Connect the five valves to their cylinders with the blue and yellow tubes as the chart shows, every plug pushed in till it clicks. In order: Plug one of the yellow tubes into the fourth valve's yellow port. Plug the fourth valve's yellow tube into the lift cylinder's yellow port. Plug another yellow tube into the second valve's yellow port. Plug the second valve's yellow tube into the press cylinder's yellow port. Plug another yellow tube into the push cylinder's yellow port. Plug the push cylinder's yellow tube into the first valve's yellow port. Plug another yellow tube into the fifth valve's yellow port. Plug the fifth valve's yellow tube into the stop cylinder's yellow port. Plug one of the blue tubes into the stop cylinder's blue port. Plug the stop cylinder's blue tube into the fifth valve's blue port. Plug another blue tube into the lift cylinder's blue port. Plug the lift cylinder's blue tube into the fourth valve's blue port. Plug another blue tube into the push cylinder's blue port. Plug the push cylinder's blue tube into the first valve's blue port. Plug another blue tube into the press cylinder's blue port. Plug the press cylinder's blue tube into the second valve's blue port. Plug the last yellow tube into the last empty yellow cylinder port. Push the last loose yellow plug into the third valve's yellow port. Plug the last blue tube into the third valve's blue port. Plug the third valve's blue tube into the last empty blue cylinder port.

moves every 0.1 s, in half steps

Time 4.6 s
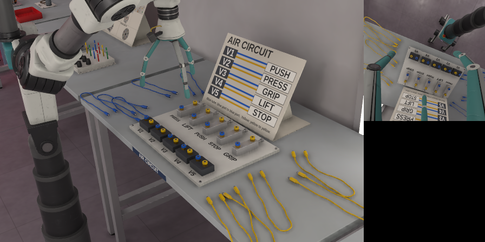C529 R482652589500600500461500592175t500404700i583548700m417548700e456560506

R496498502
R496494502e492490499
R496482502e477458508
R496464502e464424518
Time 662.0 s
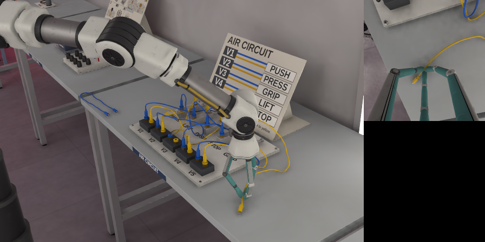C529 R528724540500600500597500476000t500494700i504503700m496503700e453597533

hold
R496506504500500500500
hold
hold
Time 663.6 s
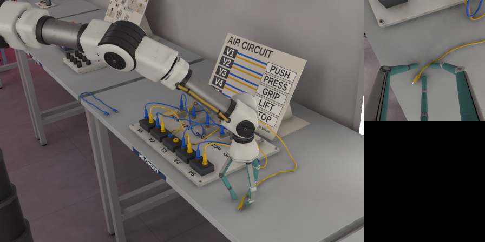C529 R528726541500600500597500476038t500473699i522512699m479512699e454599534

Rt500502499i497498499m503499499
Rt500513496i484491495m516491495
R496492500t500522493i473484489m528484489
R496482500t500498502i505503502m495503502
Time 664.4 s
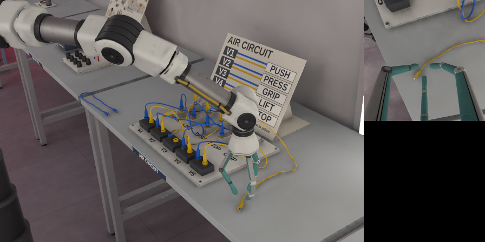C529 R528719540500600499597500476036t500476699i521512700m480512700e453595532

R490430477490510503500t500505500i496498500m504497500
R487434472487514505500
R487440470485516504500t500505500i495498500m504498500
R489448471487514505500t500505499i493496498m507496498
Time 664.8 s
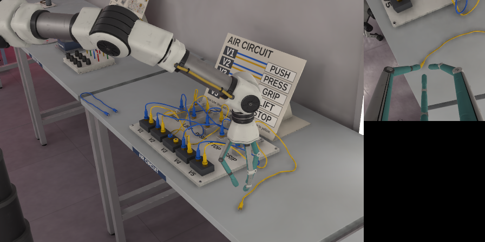C529 R527709535498600493595500469025t500482699i516510699m484509699e451588529

R489456473489512505500t500514495i482489493m518490493
R490462477491508505500t500499500i501500500m499500500
R492470483494506503500t500495502
R493478489496504502500i509506504m490506504
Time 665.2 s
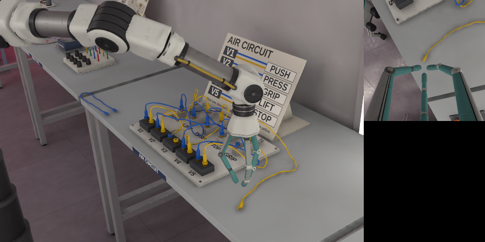C529 R526704531495599488593500464021t500483699i514508699m486508699e451585528

R495484491
R496490496498502500500
hold
hold
R496496502
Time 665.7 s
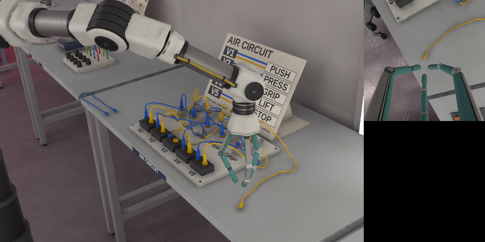C529 R526702530495599487593500463023t500482700i516509700m484509700e450584528

hold
R494498501t500503500i497498500m503499500
R496510504t500504499i494497498m506497498
R495524506500498500500t500513496i483490494m517491494
R497544510t500503499i497498499m503498499
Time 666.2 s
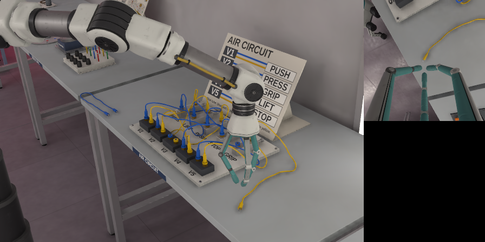C529 R525704531495599487593500463008t500488698i508505697m492505697e451585528

R496558514500496500500t500509497i489494496m510494496
R496570514t500494502i507505503m493504503
R497572512498496500500
R497566510
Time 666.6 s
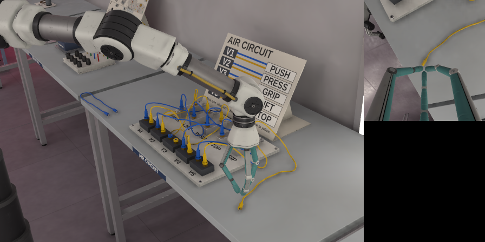C529 R526715533495599487594500465011t500487698i510506699m490505699e453593532

R495558509t500498501
R495548506
R494540503
R496528502
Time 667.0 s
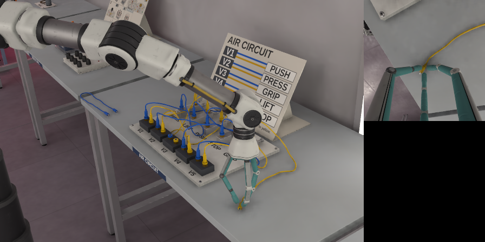C529 R526724534495599487594500466016t500485699i512507699m488507699e454600535

R494520501
hold
Ri502501501
hold
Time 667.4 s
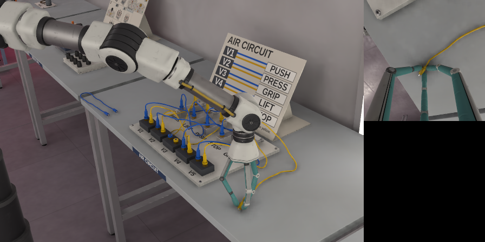C529 R526726534495599487594500466015t500485699i511507698m488507699e454601536

Ri500500501
Ri498499501
hold
Ri498498501
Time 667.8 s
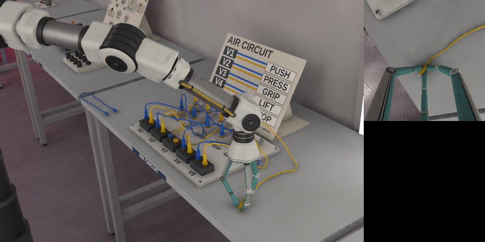C529 R526726534496599487594500466014t500485699i510506698m488507699e454601536

Rt500506498i496497499m507496498
Rt500517494i483490493m520488492
Rt500527489i472483485m531482484
Rt500528488i470480483m527481484
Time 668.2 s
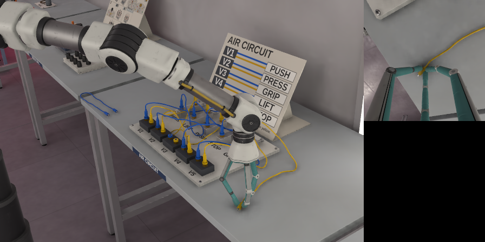C529 R526726534495599487594500466005t500488698i506505697m497505696e454602536

Rt500528488m522481487
Ri471479483
Rt500527489
Ri472478483m521480488
hold
Rm520479488
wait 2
R494488499i473477483m519479488
R494470499
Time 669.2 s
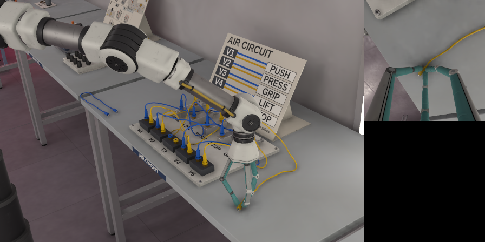C529 R526726534495599487594500466004t500488698i506505697m497505697e454602536

R496442500
R496412500502500498500t501520492i482481489m510483493
R490388501513504493500t501519493i484482490m508484494
R483374504523510489500t501522492i483481489m510484494e465404438
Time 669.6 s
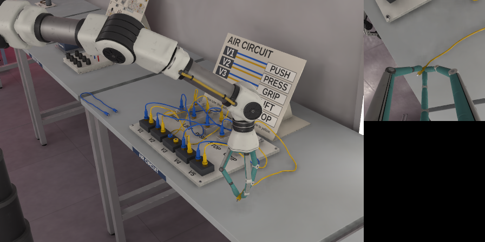C529 R526715534496599488594499466005t500486698i505504697m495503697e453592531

R476368515534516484500t501527489i480480487m514483491
R471370529538518480500t501531488i477478485m517481490
R465374544541518478500t501532486i475477483m518480488
R461380560541518476500t500529489i472483484m528483484
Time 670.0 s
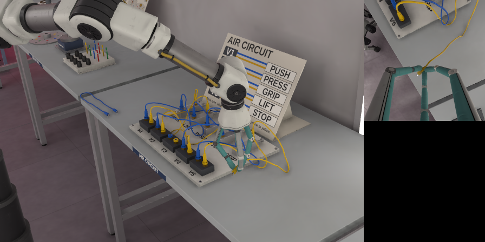C529 R523694539507599507590497457004t500487698i505504697m495503697e442572519

R460388574539518476500
R460394586537516476500
R461402596535516476500
R460408604535514476500
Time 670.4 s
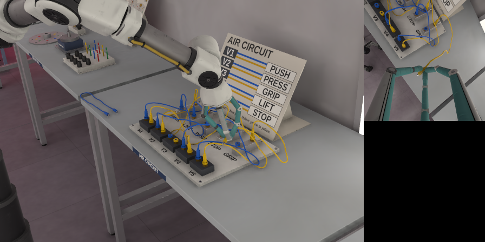C529 R518677554523594526585494448004t500488698i504505697m496505697e429560508

R462416610533514475500
R461422614533514475500
R459430618531512475500
R456438622531512473500t500523490i476483486m524483486
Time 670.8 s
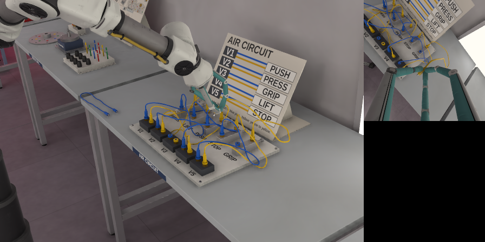C529 R514663573538584539580492440003t500489698i504505697m496506697e420554504

R452448625532512469500t500525489i473481484m527481484
R446462627532514467500
R436482626532514465500
R426504621532514465500t500522491i476483486m524483486e554508538
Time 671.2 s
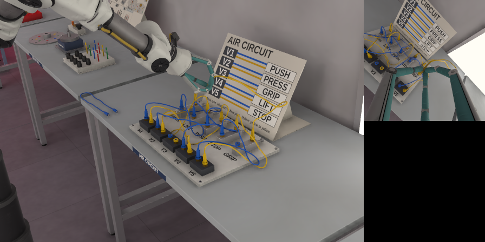C529 R507656593555568548573489433003t500490697i504505697m496506697e419549507

R414532605530514463500t500520492i479485488m521485488e576550537
R408558586530514463500t500522491i476483486m524483486
R405580562528514461500t500525490i473481484m527481484
R405598544526512463500t500522491i476483486m523483486
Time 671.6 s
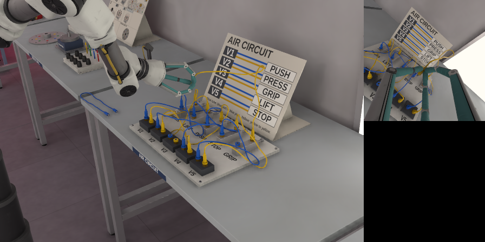C529 R494663609570547553565487425004t500490698i504506697m496506697e433560513

R408610530524512462500t500524490i474482485m525482485
R415618519522512462500t500525490i473481484m527481484
R431620508520512464500
R447616502518510466500
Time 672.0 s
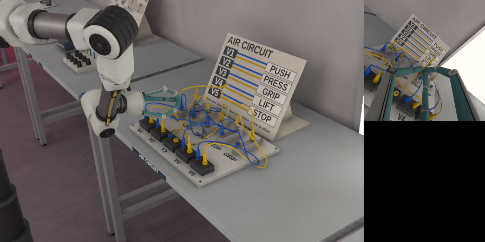C529 R482681613581525553558484420003t500490698i504506697m496506697e451592528

R466606500513508475500
R480596502t500518493i481486490m519486490
R490580501t500517494i483487491m517487491
R494568499
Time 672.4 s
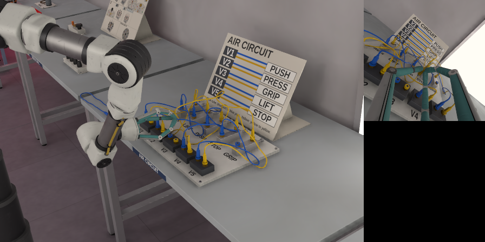C529 R478697613584513552554483417004t500489698i504506697m496506697e454614540

R496550500
R496536500
R498520500
hold
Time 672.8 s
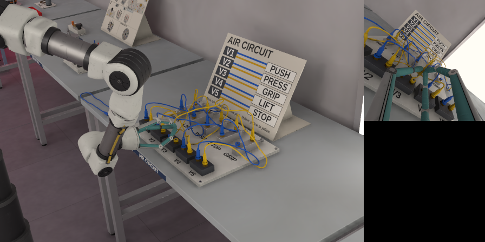C529 R478704613585513552553483417004t500489698i504506697m496506697e453620544

hold
hold
hold
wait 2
R496500500
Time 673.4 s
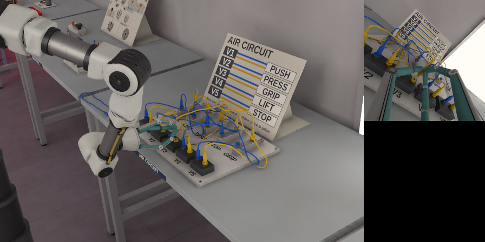C529 R478704613585513552553483417004t500489698i504506697m496506697e453620544

R494504497502500502500
R494508497502500504500
R494512497504500504500
R492512497504500504500
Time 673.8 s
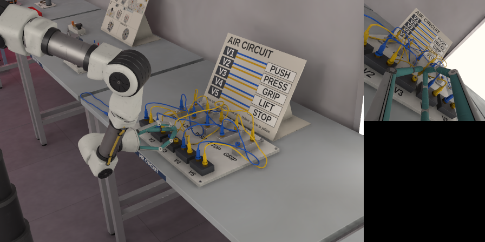C529 R477706613584514552553485417004t500489698i504506697m496506697e453621544

R494510497
R498508498
R504506500500500502500
R506506503
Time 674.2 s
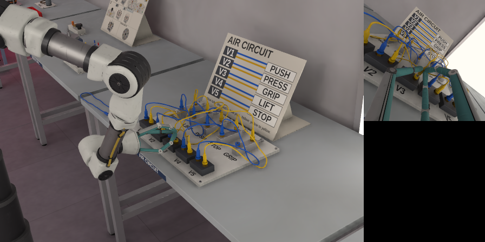C529 R477708613584515552554486417004t500489698i504506697m496506697e453622544

R506504503
R502504502
R500504500
R496506500
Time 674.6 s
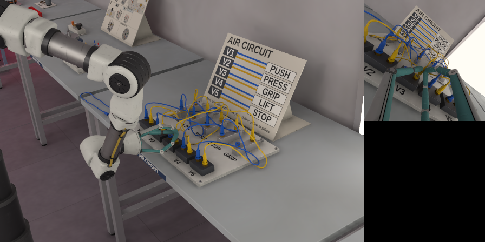C529 R478709613584515552554487417004t500489698i504506697m496506697e453622544

R494508499
R494508499t500520492i478484488m520484488
Rt500523491i475482486m524482486
Rt500525489i472481483m526480484
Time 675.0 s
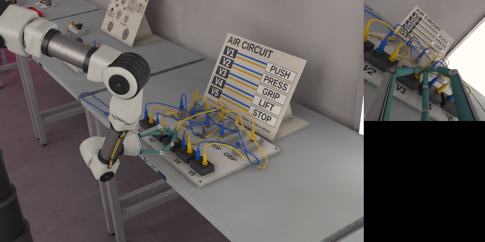C529 R478710613584515552554487417004t500490698i505506697m497506697e453623545

hold
hold
R498506500
R498508500e501502506
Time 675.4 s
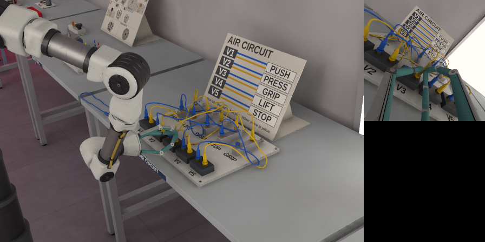C529 R478710613584515552554487417004t500490697i505506697m497506697e453623545

Re503500508
hold
hold
hold
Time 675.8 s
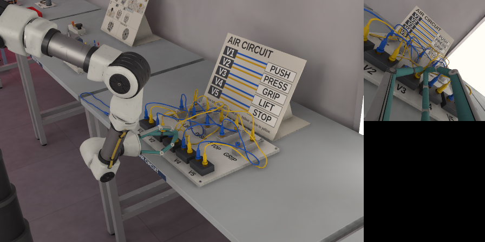C529 R478710613584514552554487417004t500490697i505506697m497506697e453623546

hold
R496502500t500528487i465477478m532477479
R496498500t500527488i468479480m530479481
R498496500t500509497i488492495m511492495
R498496500t500499500i501500500m499500500
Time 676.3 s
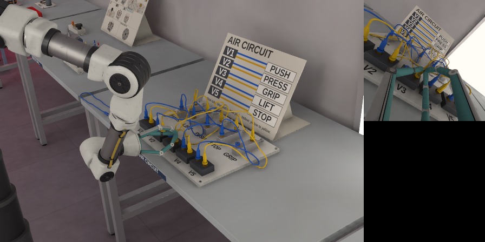C529 R478710613584515552554487417004t500490697i505506697m497507697e453623546

Rt500498500i502501500m499501500
Rt500498500i502501500m499501500
Rt500498500i502501500m498501500
Rt500495500i506502500m494503500
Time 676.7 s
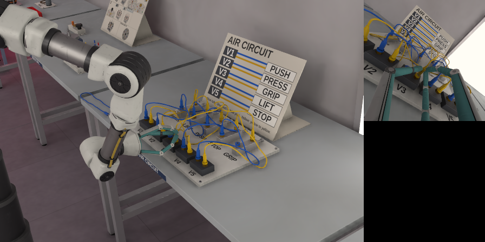C529 R478710613584515552554487417009t500487697i507508698m495508698e453623546

Rt500493501i507502501m491503501
Rt500495502i507502502m491502502
Ri505501501
Rm497500501
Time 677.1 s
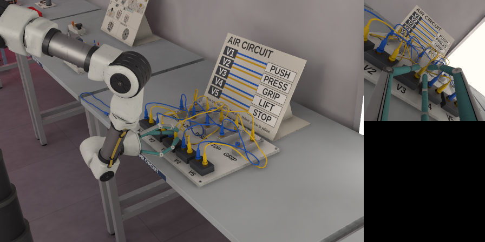C529 R478710613584515552554487417025t500480699i515510699m485510699e453623546

R494498499504500500500
R492496499506502501500m499500500
R490496499506502501500m499500500
R490496499
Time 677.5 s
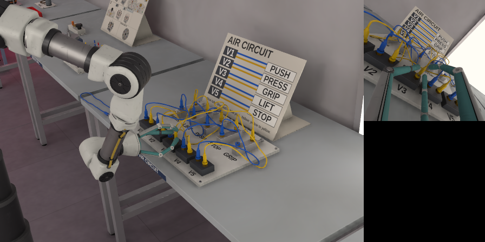C529 R477710613584514552553489416026t500481699i517510699m484510699e453623546

hold
R494498499
hold
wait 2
R502498502t500502500i498498500m503498499
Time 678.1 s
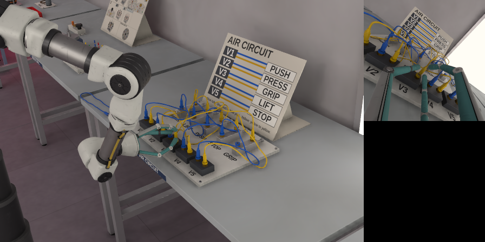C529 R477710613585514552553489416027t500481699i517510699m483510700e453624546

R508498503t500511497i487492496m514491495
R509498505t500502499i497498499m503497499
R508498503t500497501i503501501m496502501
Rm491505503
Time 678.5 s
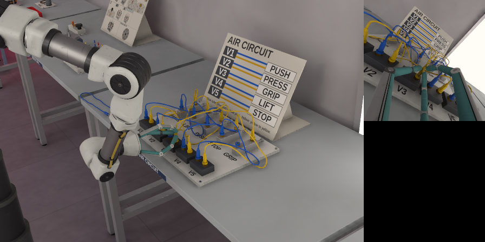C529 R478710613585514551553489416017t500484698i512507698m488507698e453624546

Rm496503502
hold
hold
Rt500508498i491495498m509494497
Rt500502500i499500500m503498499
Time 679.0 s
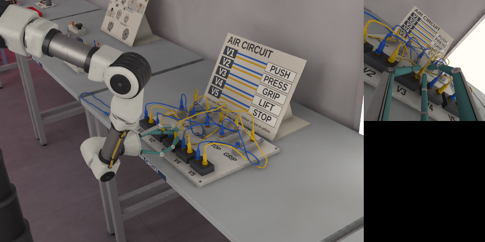C529 R478710613585514552553489416015t500486699i511506698m488507698e453623546

Rt500505498i494497498m507495497
Rt500513495i484491493m517490493
Rt500523491i473484487m527484487
Rt500525490i475484487m527483486
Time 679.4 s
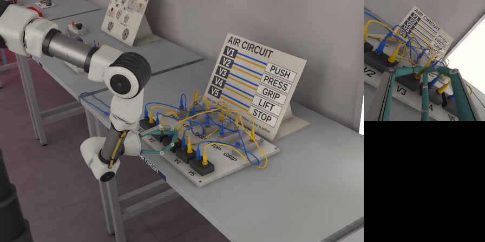C529 R478710613585514551553489416004t500489697i505505696m496506696e453623546

R498498502i476483487m523481487
Rt500524490i474483485m523480486
Rm522479486
Rt500523491m522478486
